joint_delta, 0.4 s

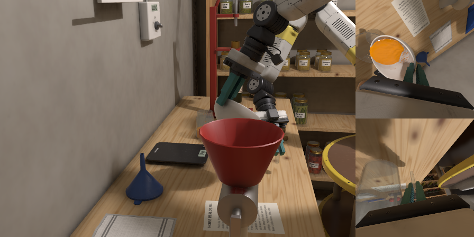R joints 25 37 24 124 35 47 -141, 430 2 80, -25 75 -61, -94 -33 -1, 10. L joints -10 8 7 114 -41 41 -3, 597 114 270, 47 15 -87, 60 67 44, 10. Camera 498 1100 548, 22 -92 -31, -97 -22 -3

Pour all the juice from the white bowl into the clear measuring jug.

R495502496497496505510491 L427485501553322536687490
